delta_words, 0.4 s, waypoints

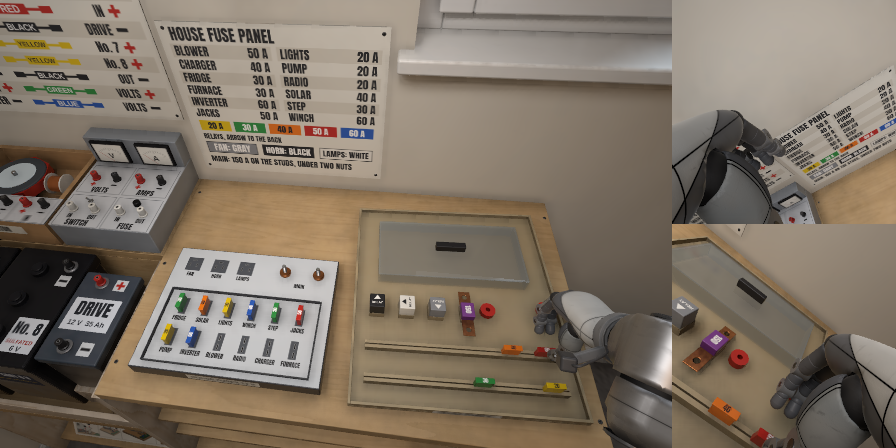R 332 634 281, 0 100 0, 6 0 100, 27, tips 15 29 134, 25 72 136, 7 72 136, -11 43 71. L -246 92 437, 0 100 0, -2 0 -100, 104, tips 9 10 133, 25 -112 135, 7 -113 135, -11 -113 131. Base. Camera 711, -2 76 65, 100 3 0

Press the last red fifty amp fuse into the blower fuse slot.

R right 8 down 36 near 1 cw 1t501500500i500500500m500500500r500501500 L right 0 B500500500
